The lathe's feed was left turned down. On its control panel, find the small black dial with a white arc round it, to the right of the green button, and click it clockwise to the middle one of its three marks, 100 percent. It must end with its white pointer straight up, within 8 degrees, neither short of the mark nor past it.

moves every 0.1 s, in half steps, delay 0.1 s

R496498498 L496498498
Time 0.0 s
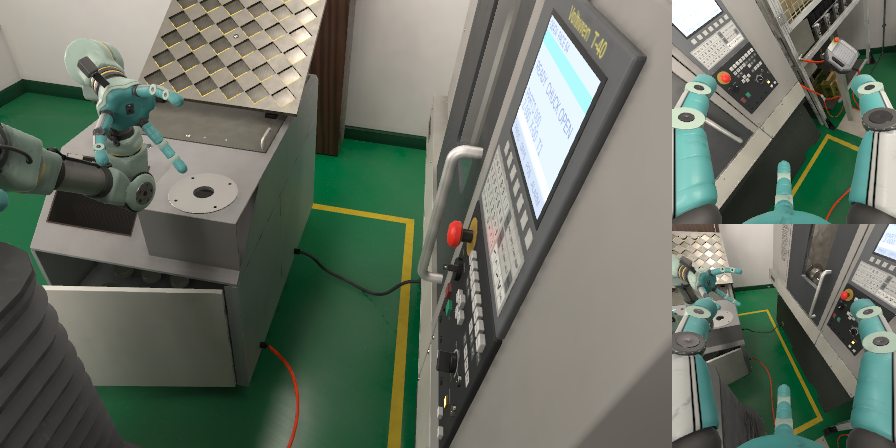C540 R429564318553529579569540439142t500418647i571541647m429541647e420594225 L435599411563523425423500436142t500582647i571459647m429459647e396655456

Le489500505
Le472498512
Le456496520
L497496499e449494522
Le447492521
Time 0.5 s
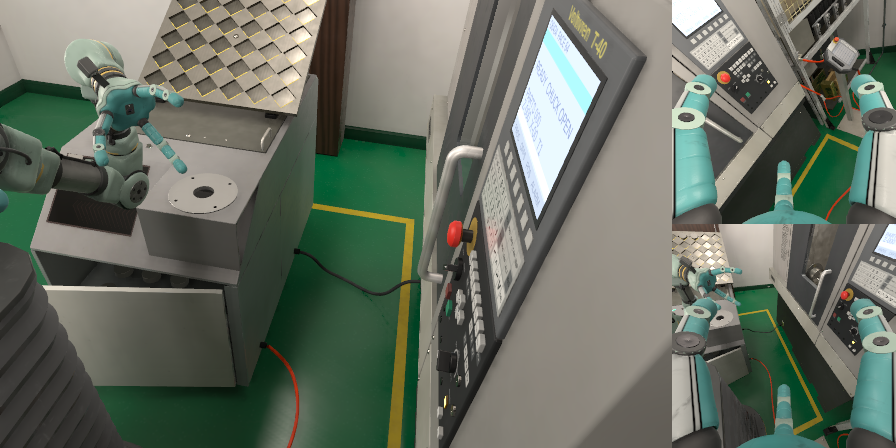C540 R429564318553529579569540439142t500418647i571541647m429541647e420594225 L435599411563523426424500436142t500582647i571459647m429459647e390654459

L501490502502502503500t500492500i493504500m507504500e462478530
L509482503507508507500t500488500i489506500m511506500e487454542
L522466504513512516500t500489500i490506500m510506500
L537452505518518524500t500491500i491505500m509505500
L554442495520518530500t500494500i490506500m510506500
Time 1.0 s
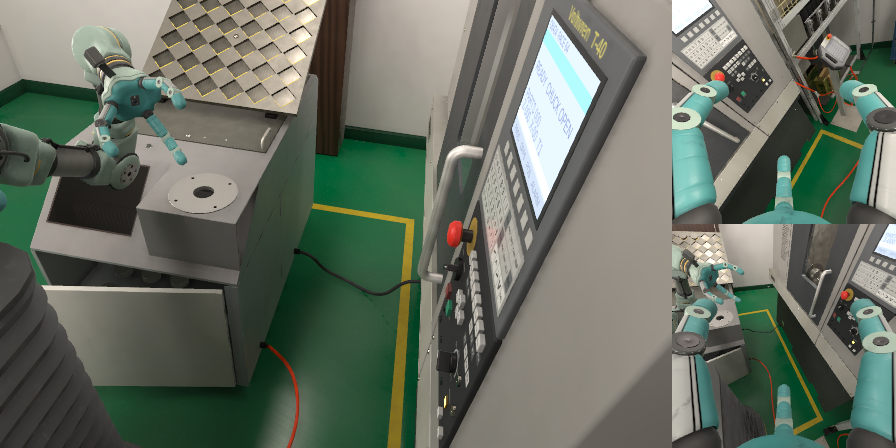C540 R429564318553529579569540439142t500418647i571541647m429541647e420594225 L439594412555533423419497441121t500569647i559466647m441466647e388641469

L573438483519516533500t500495500i490506500m510506500
L585446465514508529500t500495500i491505500m509505500
L589462453507502524500t500493500i490506500m510506500
L586482445495496518500t500492500i490506500m510506500
L582496443483494511500t500492500i490506500m510506500
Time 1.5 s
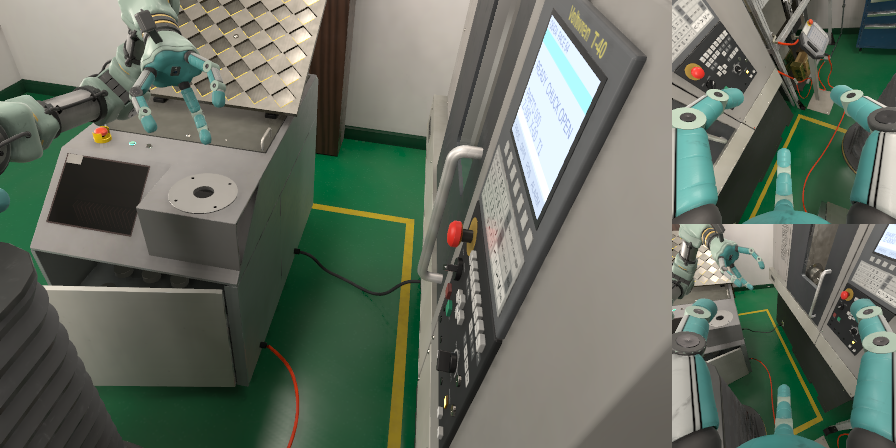C540 R429564318553529579569540439142t500418647i571541647m429541647e420594225 L457585405540551423417484446092t500559647i545474647m455474647e394604481

L577508446473490506500t500492500i490506500m510506500
L572518450464488504500t500492500i490506500m510506500
L567526456461484502500t500491500i489506500m511506500
L560532460458484502500t500490500i489506500m511506500
L554536466457482500500t500488500i495503500m505503500e508522497
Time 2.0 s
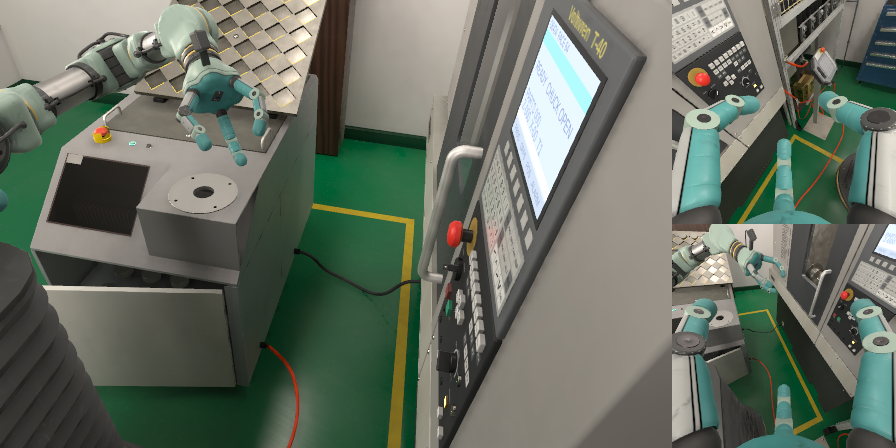C540 R429564318553529579569540439142t500418647i571541647m429541647e420594225 L474589394545533417423467445060t500546647i530483647m470483647e395596481

L551540471457482500500t500488500i495503500m505503500e511542495
L547546476457480500500t500487500e512564492
L543548481457480500500t500497499i494503498m506503498
L543554481458480502500t500489496i484509493m516509493
L542560480459480503500t500496499i496502499m504502499
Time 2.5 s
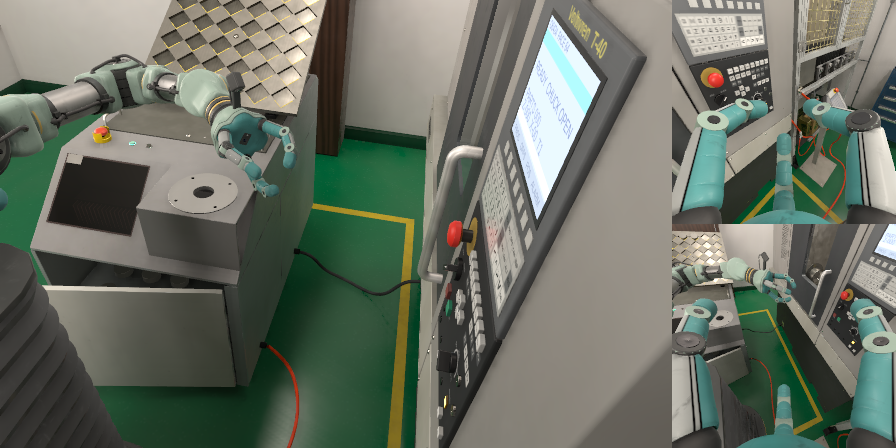C540 R429564318553529579569540439142t500418647i571541647m429541647e420594225 L487599389557506418432448448037t500532646i521488645m479488645e397610479

L546564475459478503500t500488497i490506496m509506496
L548568468459478503500t500501502i508495504m492495504
L552572459462478504500m493496503e549552462
L554574447466476503500i509495503e561556450
L558572440469474504500i504498501m496498501
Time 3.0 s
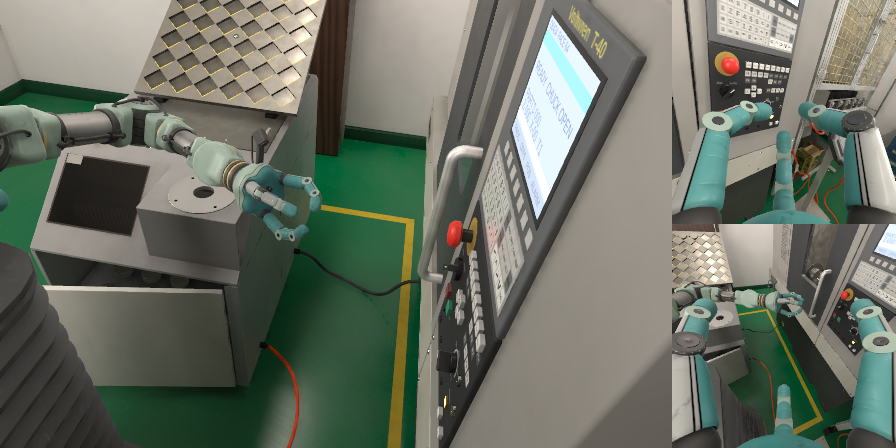C540 R429564318553529579569540439142t500418647i571541647m429541647e420594225 L499614382570484431441432457037t500528646i523487647m477487647e406625471

L562572427473474506500
L567564417476474507500
L571554408481472508500
L575544403485470510500
L577534403489466512500
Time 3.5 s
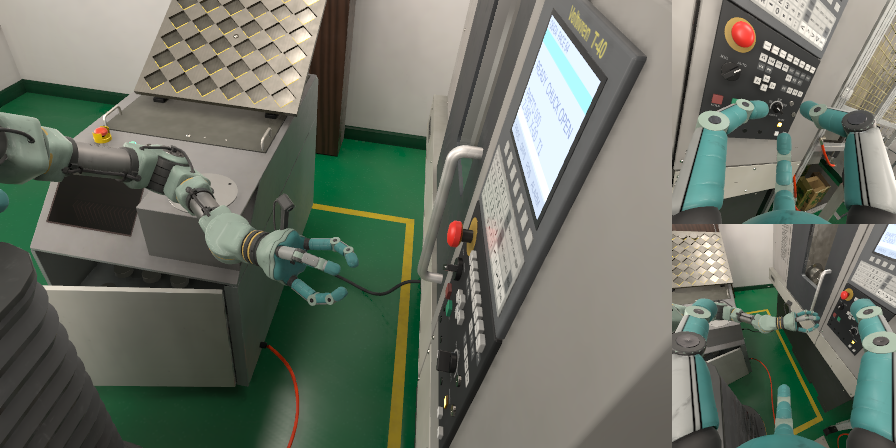C540 R429564318553529579568540439142t500418647i571541647m429541647e420594225 L515628364584477450454421459040t500528647i524486647m476486647e422644449

L578528405491464516500
L573522411496464522500
L565518421498466526500
L550514438500470526500
L534512453502476525500
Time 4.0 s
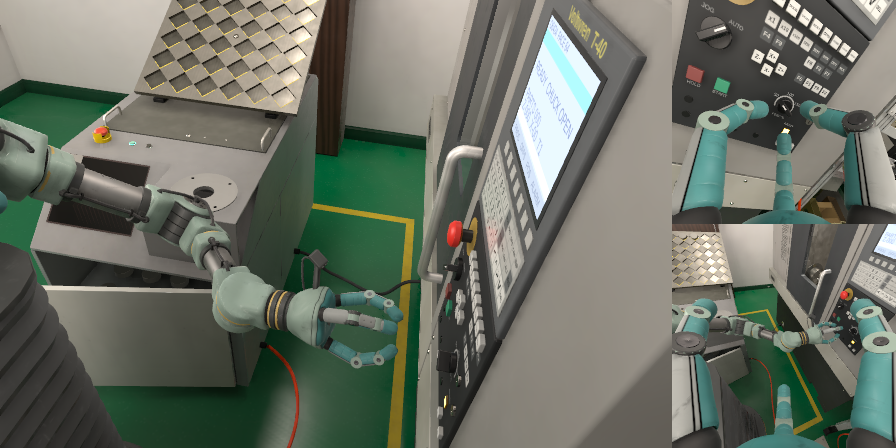C540 R429564317553529579569540439142t500418647i571541647m429541647e420594225 L532634346596489475478414454040t500528647i524486647m476486647e437650419

L521508470503482519500
L511504481503488515500
L506502491
hold
L499498503
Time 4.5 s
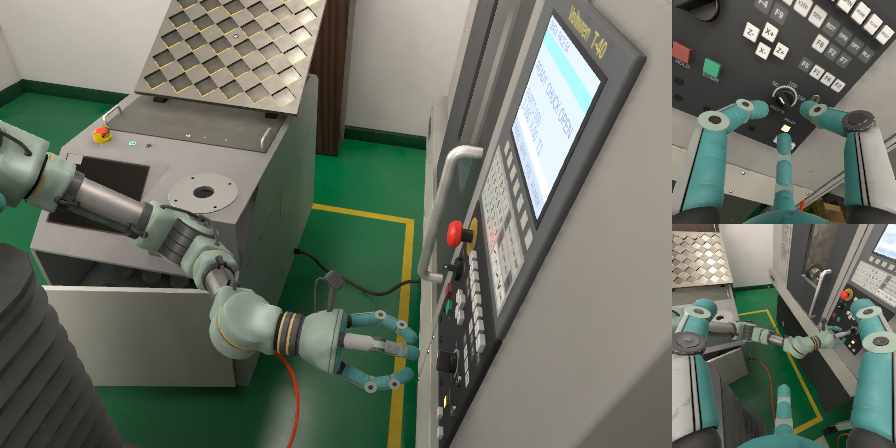C540 R429564317553529579569540439142t500418647i571541647m429541647e420594225 L535637341599500483491414451040t500528647i524486647m476486647e440650410

hold
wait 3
L495494503
hold
L495494503
hold
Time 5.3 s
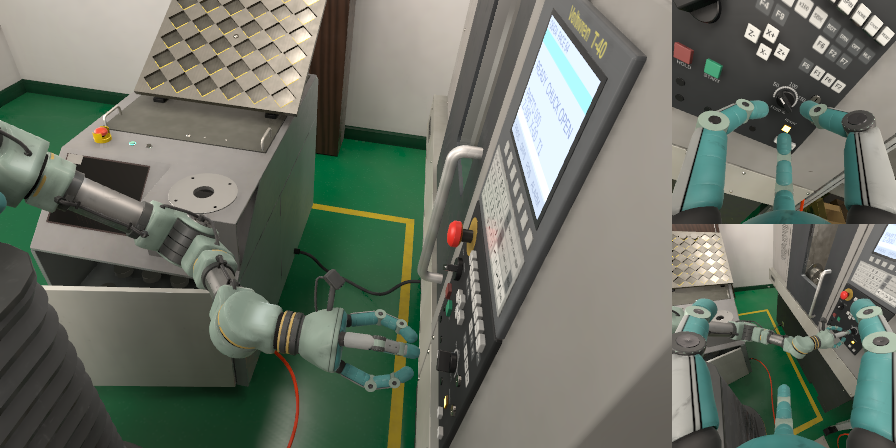C540 R429564317553529579569540439142t500418647i571541647m429541647e420594225 L535636341599500483491413451040t500528647i524486647m476486647e440650410

hold
L500498500t500499500i499501500m501500500
L509500499t500495500i495503500m505503500
L521502496
L533500495t500497500i498501500m502501500
L539498493t500495499i494503498m506503498
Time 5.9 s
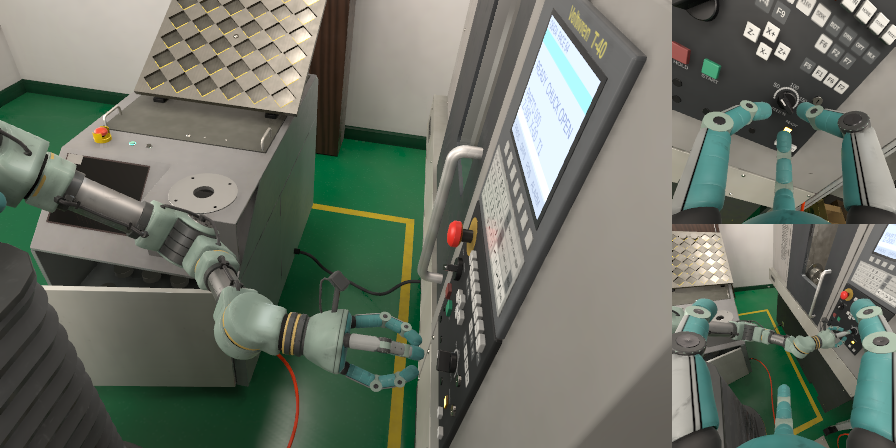C540 R429564317553529579569540439142t500418647i571541647m429541647e420594225 L539637341599500483491413451031t500524647i520489647m480488647e442649409

L536496493t500499500i499500500m501501500
L530496495t500496499i494503498m506503498
L522498497t500498501i499501501m501501501
L514498500t500496501i497502501m503502501
Lt500496501i498502501m502501501
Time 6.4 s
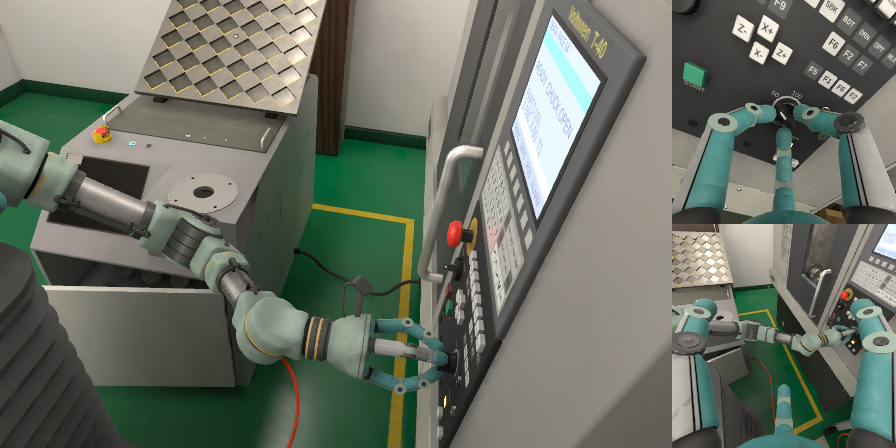C540 R429564317553529579569540439142t500418647i571541647m429541647e420594225 L546637340599500483491413451022t500519647i516491647m484491647e445646405

L500496500t500494500i496502500m504502500
Lt500494500i495503500m505503500
Lt500494500i495503500m505503500
Lt500498499i499501499m501501499
Lt500493496i492505495m508505495
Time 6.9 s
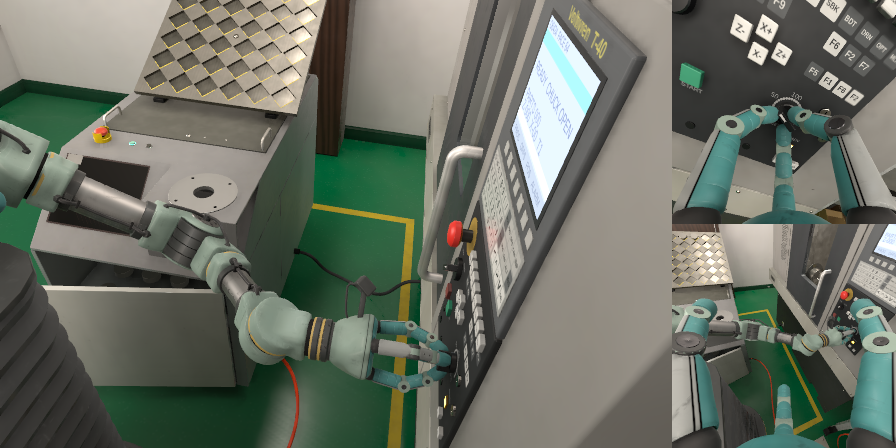C540 R429564317553529579569540439142t500418647i571541647m429541647e420594225 L546637339599500483491413451012t500513648i512492648m488492648e445645405

Lt500488493i486509490m514509490
L498496501503500501500t500484491i482511488m518511488
L497496502511500498500i487511491m513511491
L497496502524500496500t500484492m510511493
L497496502534500494500t500485492i490511493
